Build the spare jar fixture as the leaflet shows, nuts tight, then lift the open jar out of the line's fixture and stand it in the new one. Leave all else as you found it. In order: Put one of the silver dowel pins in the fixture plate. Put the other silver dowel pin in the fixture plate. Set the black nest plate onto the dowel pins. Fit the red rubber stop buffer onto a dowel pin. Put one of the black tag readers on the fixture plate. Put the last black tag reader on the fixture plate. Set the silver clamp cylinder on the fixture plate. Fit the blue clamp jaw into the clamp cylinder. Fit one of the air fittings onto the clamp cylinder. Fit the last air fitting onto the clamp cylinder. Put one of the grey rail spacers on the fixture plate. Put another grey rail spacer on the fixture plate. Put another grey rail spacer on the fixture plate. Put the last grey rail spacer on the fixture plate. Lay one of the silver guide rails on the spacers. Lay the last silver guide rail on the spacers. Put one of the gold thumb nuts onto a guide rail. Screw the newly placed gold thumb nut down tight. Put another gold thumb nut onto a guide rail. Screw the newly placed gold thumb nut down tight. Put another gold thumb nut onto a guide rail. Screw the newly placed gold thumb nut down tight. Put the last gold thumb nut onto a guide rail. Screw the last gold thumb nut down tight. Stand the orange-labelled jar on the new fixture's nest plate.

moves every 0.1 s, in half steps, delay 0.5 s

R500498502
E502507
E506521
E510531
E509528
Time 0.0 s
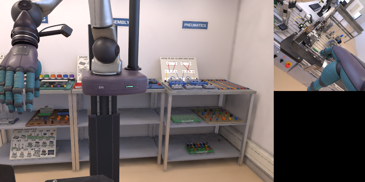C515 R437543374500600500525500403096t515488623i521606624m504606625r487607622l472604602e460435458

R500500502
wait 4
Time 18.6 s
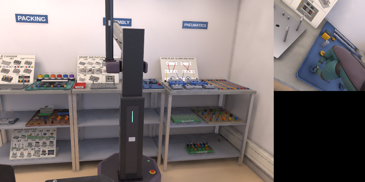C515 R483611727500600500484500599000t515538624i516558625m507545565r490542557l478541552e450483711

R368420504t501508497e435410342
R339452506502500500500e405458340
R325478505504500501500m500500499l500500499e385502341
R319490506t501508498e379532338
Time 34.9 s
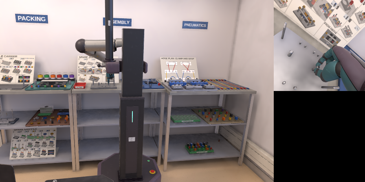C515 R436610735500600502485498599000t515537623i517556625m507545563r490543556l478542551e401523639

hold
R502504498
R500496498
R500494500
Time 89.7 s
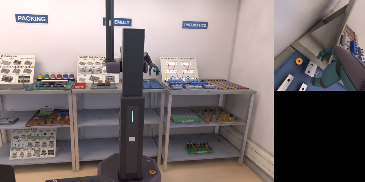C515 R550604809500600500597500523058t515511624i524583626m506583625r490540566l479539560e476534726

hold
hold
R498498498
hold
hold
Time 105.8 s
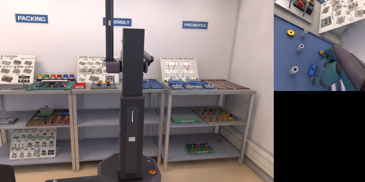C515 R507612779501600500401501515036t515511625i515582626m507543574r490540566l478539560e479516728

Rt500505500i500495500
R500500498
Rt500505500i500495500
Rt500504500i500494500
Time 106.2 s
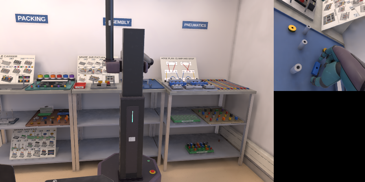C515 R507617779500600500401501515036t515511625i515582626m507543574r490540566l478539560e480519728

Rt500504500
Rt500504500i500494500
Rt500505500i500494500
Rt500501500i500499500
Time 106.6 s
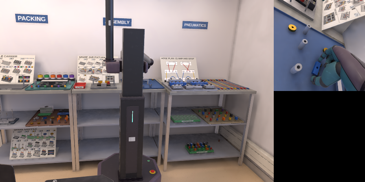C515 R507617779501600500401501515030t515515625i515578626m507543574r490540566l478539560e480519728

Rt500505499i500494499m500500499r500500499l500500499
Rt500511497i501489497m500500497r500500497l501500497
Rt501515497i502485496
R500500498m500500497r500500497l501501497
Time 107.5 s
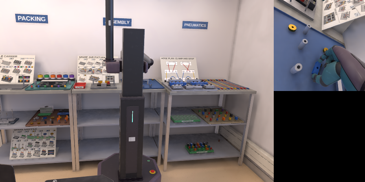C515 R507617779501600500401501515021t515520624i515570625m507543572r490540564l479539557e480519728

hold
Rm500500497r500501498l500501498
hold
Rm500501498r500501498
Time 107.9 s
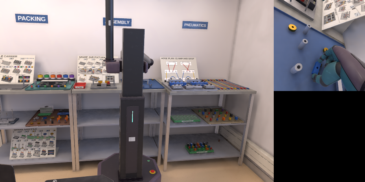C515 R507617779500600500401501515021t515520624i515570626m507543568r490540560l479540554e480519728

R500496498
R500486498m500501499r499501499l500501499
R500468498
R498438498
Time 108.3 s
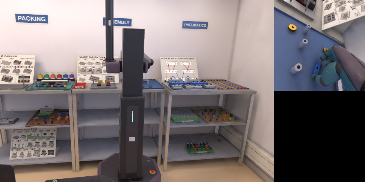C515 R507617779501600500401501515021t515520624i515570626m507544564r490541557l478541552e480519728

R493408493e475440494
R469390477500496502500e448420484
R438386456500492502500e419412473
R405410435500490500500e393414461
R381440417500486500500e382426451
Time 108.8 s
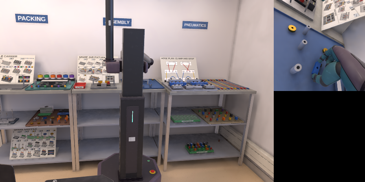C515 R507614779500600500401500515022t515520624i515570626m507545563r490542556l478542551e479516728

R367470407500484500500e377440443
R361488402498484500500e384450438
R359496401498484500500e385456430
R360498399498484500500e393460423
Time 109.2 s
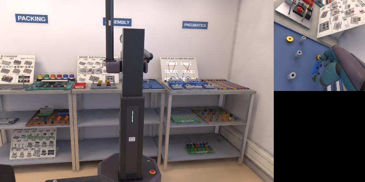C515 R502598775500600500401500513022t515520624i515570626m507545563r490542556l478542551e468503725

R360498399498484500500e398460415
R360498399500484502500e405462410
R360498399500484502500e413462406
R359500401500484500500e420464401
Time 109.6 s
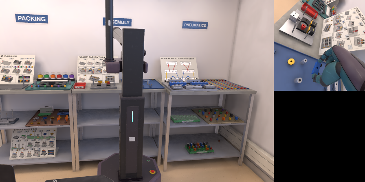C515 R481593761500600501400500505022t515520624i515570626m507545563r490542556l478542551e449494715

R362500400498484500500e427466396
R365504402498484500500e435470397
R384524415500486500500e448490419
R409546433e458512447
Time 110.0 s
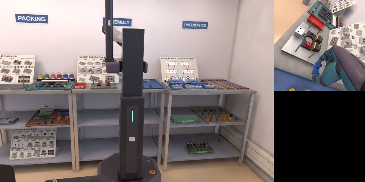C515 R458593746500600500400500496022t515521624i515570626m507545563r490542556l478542551e433487701

R444554457e471528475
R471550475500498502500e481534495
R488532488e491524503
hold
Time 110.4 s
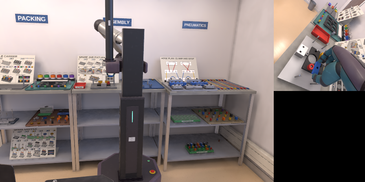C515 R435593731501600500401501487022t515521624i515570626m507545563r490542556l478542551e422482685

R500504498
hold
hold
hold
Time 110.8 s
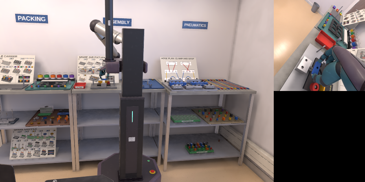C515 R426601724501600500401501484022t515521624i515570626m507545563r490542556l478542551e418487682

hold
R504498499
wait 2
R504502499500502500500t502515497r500501500
R504506499500504500500
R504510499498506500500
R502510498
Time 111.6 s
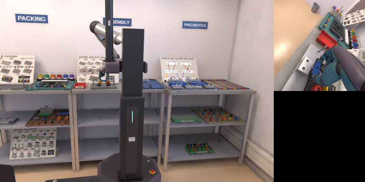C515 R426603724500600500401500484022t515521624i515570626m507545563r490542556l478542551e418487683

R502510498500502500500
R502510498
R502512498
R502512498
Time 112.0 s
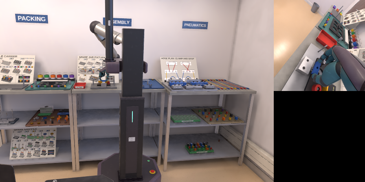C515 R426603724500600500401500485022t516520624i515570626m507545563r490543556l478542551e418488683

R502512498
R502512498
R502508498
hold
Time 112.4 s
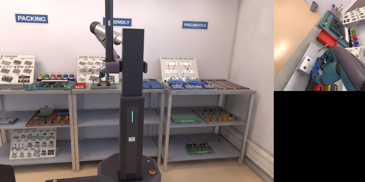C515 R426605724500600500401500487022t516521624i515570626m507545563r490543556l478542551e418489684

hold
R502500498
hold
hold
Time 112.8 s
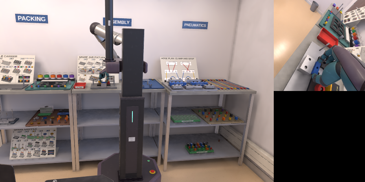C515 R426607724500600500401500487022t516521624i515570626m507545563r490543556l478542551e418490685

Rt501508499i501492498
R502496498t500501500i500499500
Rt500498500i500502500
R502494498t500496500i500504500
R502486498t500492500i500509500m500499503r500499502l500499501
R504470499t499505500i500497500m499499512r500497510l501497509
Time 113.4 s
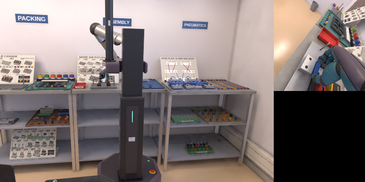C515 R426608724500600500401500487022t516521624i515570626m507545563r490543556l478542551e418491685

R514442500t500508499i501491499m499499510r500498509l501498508e507462483
R532420501500504500500t499506500i500495500m500500507r500499507l501499506e515446482
R574424505500520500500t500501500i500498500e526448500
R616442510500538500500t500505500i500495499m500501500r500500499e538460526
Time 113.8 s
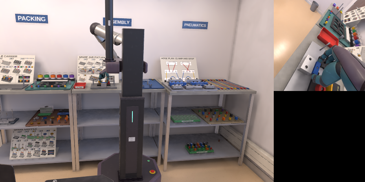C515 R426607724500600500401500487027t516517624i515574626m507545563r490543556l478542551e418490685

R652468513500554500500t500503500i500498500m500500501r501500500e548480554
R668484514500564500500t500504499i500495499m499500500r500500499e557496574
R672494512500568500500t500499500i500502500m500500501r500500501e564508583
R674498513500570500500e573514588
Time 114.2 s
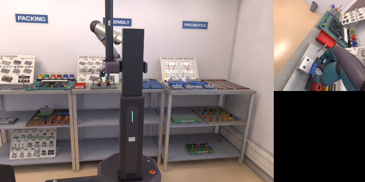C515 R429599724500600500401500488020t515522624i515570626m506543574r490540566l479539559e420483683

R674498513500570500500e581518589
R676498513500570500500e590522589
R676498513500570500500e596526586
R676502513500570498500
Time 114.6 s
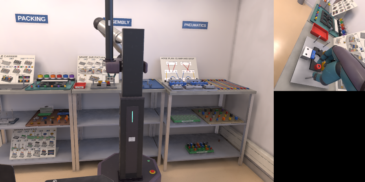C515 R451593726500600500401500516014t515526624i515567625m506543574r490540565l479539559e429481693

R674508513500570498500
R670520512500568498500e611536568
R650540509500564500500e600548562
R620556508500556500500
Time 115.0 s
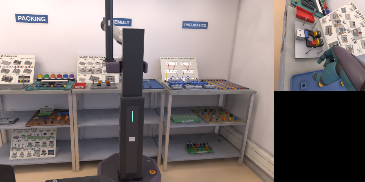C515 R479593729499600500415500552017t515524624i516569625m506544575r490540566l479539559e443484707

R580558504502540500500
R544552501
R520534499
R506518499500502498500
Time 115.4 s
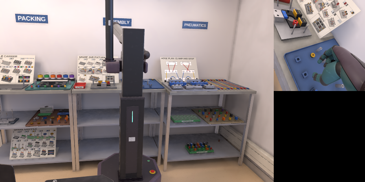C515 R506595731500600500441500580017t515524624i516569625m506544575r490540566l479539559e460489718

hold
hold
hold
hold
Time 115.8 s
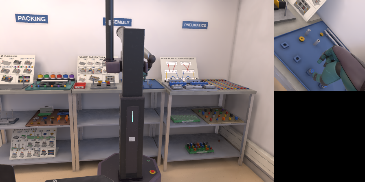C515 R519603732499600500459500591017t515524624i516569625m506544575r490540566l479539559e469497724

hold
hold
R498498498
hold
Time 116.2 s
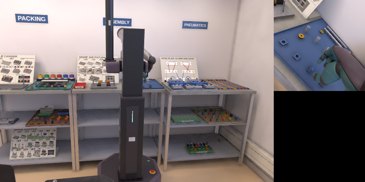C515 R519605732500600500459500591017t515524624i516569625m506544575r490540566l479539559e469497724

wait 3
R502506498
R502516498
R502530500
R502542500
R502540498
R500532498
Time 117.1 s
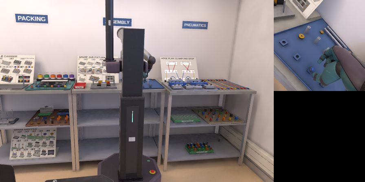C515 R519605732500600500459500591017t515524624i516569625m506544575r490540566l479539559e469497724

R500520498
hold
hold
Rt500504500i499497500
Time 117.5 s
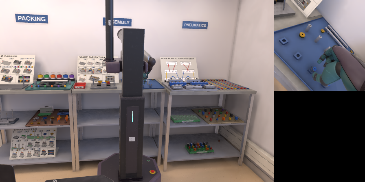C515 R519610733500600500459500591017t515524624i516569625m506544575r490540566l479539559e470501725

hold
R500500498t500504500i500496500
Rt500504500i500496500
Ri500496500
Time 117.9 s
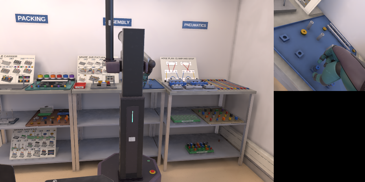C515 R519613733500600500459500591017t515524624i516569625m506544575r490540566l479539559e471503725

Rt500503500i500496500
Rt500503500i501496500
Rt500503500i501496500
Rt499504500i500496500
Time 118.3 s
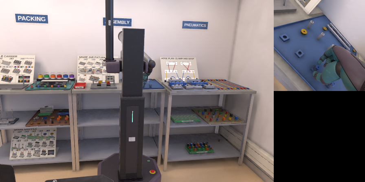C515 R519613733500600500459500591011t515528624i515566625m506544574r490540566l479539559e471503725

Rt500504500i500496500
Rt499500500i500499500
Rt501505498i501495498m500500499r500500499l500500499
Rt501510496i502489496m500500497r500500497l500500498
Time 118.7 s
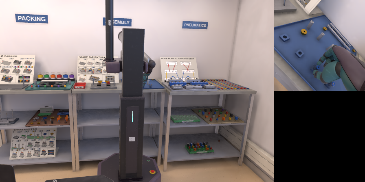C515 R519613733500600500459500591005t515532624i516561625m506544575r490540566l479539559e471503725

Rt502514495i502487495l501500497
Rm500500497r500500497
R500500498m500500497r500500497l501501497
Rm500500497r500500497
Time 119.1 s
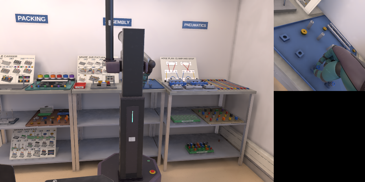C515 R519613733500600500459500591003t515533625i516559626m506544575r490540566l479539559e471503725

Rm500500497r500500497l500500498
Rm500500497r500500497l500500498
hold
Rm500500497r500501498l500501498
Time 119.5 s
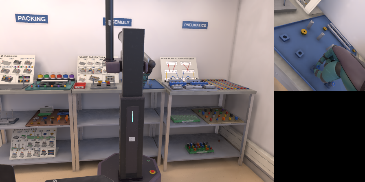C515 R519613733500600500459500591001t515535624i516558625m506544571r490540563l479539556e471503725

hold
Rm500500497r500501498
hold
Rm500501498r499501499l500501499
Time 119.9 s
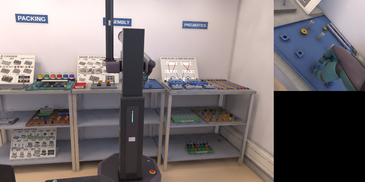C515 R519613733500600500459500591001t515535624i516558625m507544567r490540558l479540553e471504725

R502496498
R502486498
R500468498r500502499e485480494
R494436497
R481408495
R439404489
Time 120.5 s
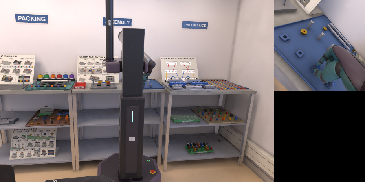C515 R519613733500600500459500591001t515535624i516558625m507545563r490542556l478541551e471504725

R394420480e397408432
R357448472e375420416
R337472467502500500500e369434403
R329488466e373444391
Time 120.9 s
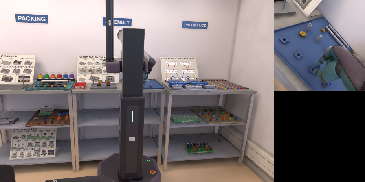C515 R518605733500600500459500591001t515535624i516558625m507545563r490543556l478541551e468497723

R328496463502500502500
R328498463
R328498463
R328498463502500502500
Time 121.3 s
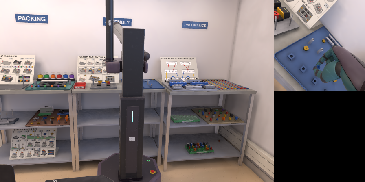C515 R499595729500600501459500591001t515535624i516558625m507545563r490543556l478541551e450484712

R328498463
R328500463
R332500464502500500500e435490328
R343506466e434520326
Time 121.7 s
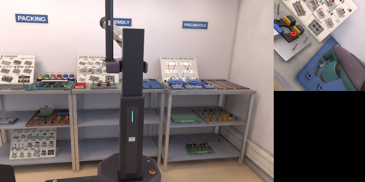C515 R471595725500600501459499591001t515535624i516558625m507545563r490543556l478541551e432475692

R363514471e434546336
R402524479e446560378
R441530487e456564418
R473524494
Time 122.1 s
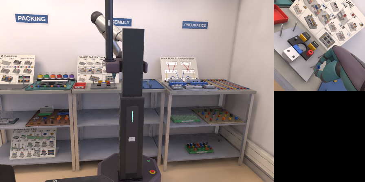C515 R443595719499600502459498591001t515535624i516558625m507545563r490543556l478541551e421470667

hold
hold
hold
R502500498
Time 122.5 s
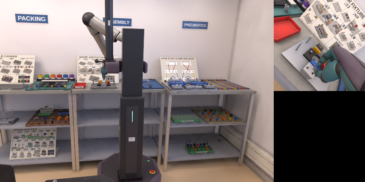C515 R425598716499600502459498591001t515535624i516558625m507545563r490543556l478541551e411478646

hold
hold
R502502498502500502500e492516487
R503506496e486530476
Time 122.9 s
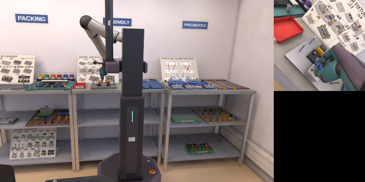C515 R424600716499600503459497591001t515535624i516558625m507545563r490543556l478541551e410481644

R503512496e484538475
R503514496e485536479
R502514498e488532486
R502512500e490528488
R502508500
R502506498
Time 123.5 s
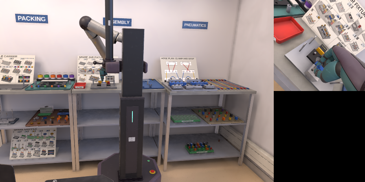C515 R424601715498600503459496591001t515535624i516558625m507545563r490543556l478541551e408485641

hold
hold
hold
R502504498t502517494i503482493
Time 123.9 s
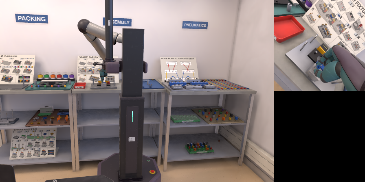C515 R424603715498600503459496591001t515535623i516558625m507545563r490543556l478541551e406489639

R502506498t503518493i504481492e495514491
R503510496t503519493e492524485
R503514496e491532482
R505516497e490536484
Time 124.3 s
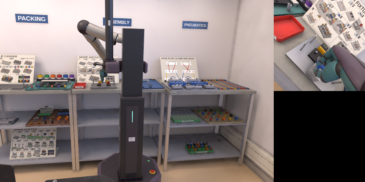C515 R424603715498600504459496591001t515535623i516558625m507545563r490543556l478541551e406489639

R505518497t506516494i497480491e490538484
R505522497500500500500e489538482
R503524496t509515495e490540484
R503524496t505516494i495483492e492536487
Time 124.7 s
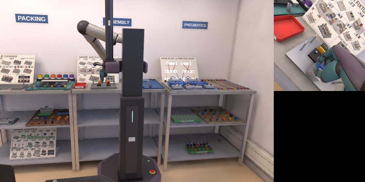C515 R424604715498600504459496591000t514537623i522557625m507545563r490543556l478541551e405492637

R503522496
R502512498
R504502501e498510488
R504496501e500504490
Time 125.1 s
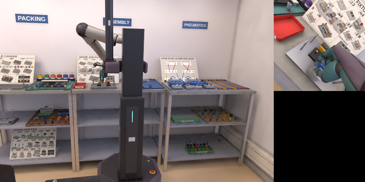C515 R424604715497600504460495591000t512538622i524556625m507545563r490543556l478541551e404496635

hold
hold
hold
R502496498t504514496i502486495e500504490
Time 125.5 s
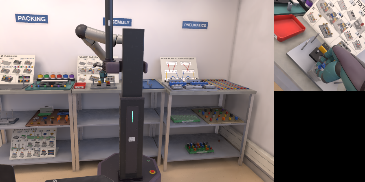C515 R423606715497600504459495591000t510536622i516557624m507545563r490543556l478541551e404497634

Rt502505499i501495499e498508484
R500496498t500499500i500501500
R500494498t500497500i499503500e499514478
R502484498t500495500i499505500e502498484
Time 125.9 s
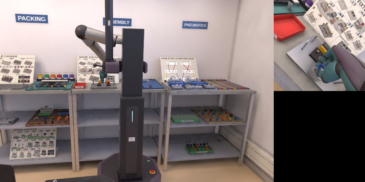C515 R423605715498600504459496591000t510536623i516557624m507545563r490543556l478541551e404498633

R508470501t502498500i500501500m500500502r500499502l500499501
R528448504t503493500i500507500l501498502
R555432511t504494501m500499507r500498506l501498505
R599440517t503494501i500506500m500499504r500499504l500500504
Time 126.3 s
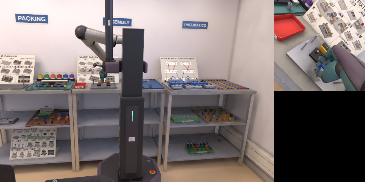C515 R423605715498600504460496591002t510534623i516559625m507545563r490543556l478541551e404499631

R636460523i499503500m500497505l500500503e494506602
R662480527498500500500m500499504r500500502l500500502e488538642
R672492529t501499500m500499504
R678496529498500500500r500500502l500500502
